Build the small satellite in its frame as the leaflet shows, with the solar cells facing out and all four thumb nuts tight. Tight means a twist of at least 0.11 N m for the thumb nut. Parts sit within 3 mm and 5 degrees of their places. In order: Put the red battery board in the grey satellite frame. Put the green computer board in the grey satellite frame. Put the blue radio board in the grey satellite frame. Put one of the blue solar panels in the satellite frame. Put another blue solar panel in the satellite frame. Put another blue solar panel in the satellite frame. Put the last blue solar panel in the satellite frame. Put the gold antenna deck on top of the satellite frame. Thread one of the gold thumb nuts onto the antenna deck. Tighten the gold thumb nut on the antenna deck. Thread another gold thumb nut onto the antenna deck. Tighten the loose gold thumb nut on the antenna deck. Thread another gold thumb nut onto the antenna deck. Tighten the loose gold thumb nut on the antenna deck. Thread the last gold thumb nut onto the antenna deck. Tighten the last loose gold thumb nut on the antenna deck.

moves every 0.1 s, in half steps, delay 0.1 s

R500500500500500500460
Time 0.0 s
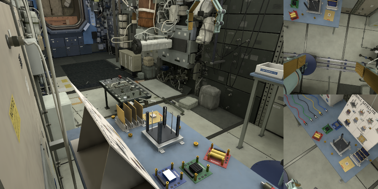C525 R583528511500600500451500587176e680386476

R498500484500508500460
R497500460500518500460
R493500430500530500500
R492500408500542500460
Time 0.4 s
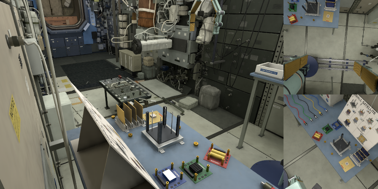C525 R582528502500600500463500593152e680386472

R491500396500548500460
R490500392498548500460
R488500393496548501460
R488500395496548501460
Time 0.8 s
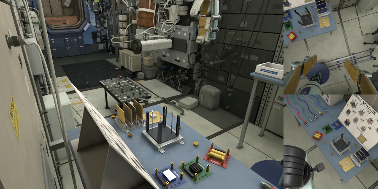C525 R579528476500600502504498600087e681385463

R488504395496550501472
R490510392496550501500
R488520395496552501500
R489530399494554501500
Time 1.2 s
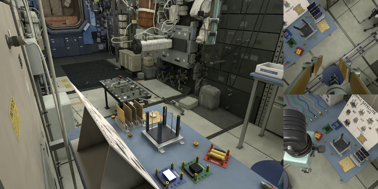C525 R577530456500600503538497592066e678385455

R490544405494554501500
R492556410494552503500
R491566414496552502500
R492574422496552501500
